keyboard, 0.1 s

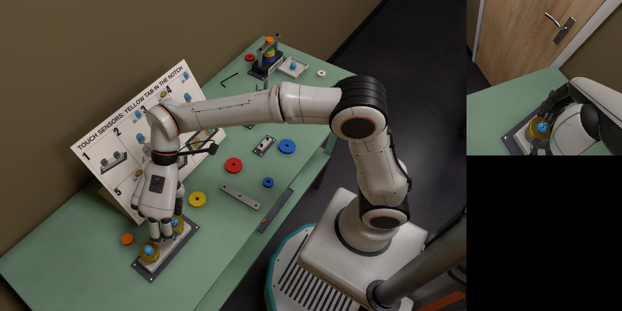R -179 821 382, 0 100 0, -26 0 -97, 41, tips 21 36 177, 34 99 178, 8 97 178, -14 60 79, -31 60 72. Camera 1749, -2 81 59, 100 2 0

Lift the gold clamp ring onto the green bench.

> r1 x15
